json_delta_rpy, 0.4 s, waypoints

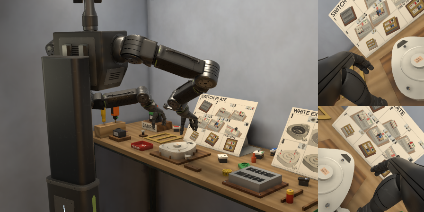R 472 -230 153, 0 0 -100, 98 -21 0, 81, tips 13 -11 103, 20 89 104, 5 89 105, -8 34 55, -17 33 50. L 503 -37 155, 0 0 -100, -98 21 0, 62, tips 13 -3 105, 20 -77 106, 5 -76 105, -8 -34 55, -18 -33 50. Base. Camera -1231 -1156 669, 83 53 -20, 54 -84 -3

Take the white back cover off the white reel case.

{"right": {"position": {"x": 0.4, "y": 0.7, "z": 0.0}, "rotation": {"roll": -0.2, "pitch": 0.0, "yaw": 0.0}, "thumb": {"thumb_x": 0.0, "thumb_y": 0.4, "thumb_z": 0.5}, "index": {"index_x": 0.6, "index_y": -0.5, "index_z": 0.4}, "middle": {"middle_x": 0.0, "middle_y": 0.2, "middle_z": 0.0}, "ring": {"ring_x": -0.1, "ring_y": -0.3, "ring_z": 0.2}, "little": {"little_x": -0.5, "little_y": -0.2, "little_z": 0.3}}, "left": {"position": {"x": 0.2, "y": 0.7, "z": -0.3}, "rotation": {"roll": 0.1, "pitch": 0.0, "yaw": 0.0}, "grip": 0.77, "thumb": {"thumb_x": 0.1, "thumb_y": 0.2, "thumb_z": 0.0}, "index": {"index_x": 0.0, "index_y": -0.2, "index_z": 0.0}, "middle": {"middle_x": 0.0, "middle_y": -0.4, "middle_z": 0.1}, "ring": {"ring_x": 0.0, "ring_y": 0.0, "ring_z": 0.5}, "little": {"little_x": 0.2, "little_y": -0.3, "little_z": 0.0}}, "base": {"forward": -61.0, "left": -33.8, "turn_left": -6.5}}
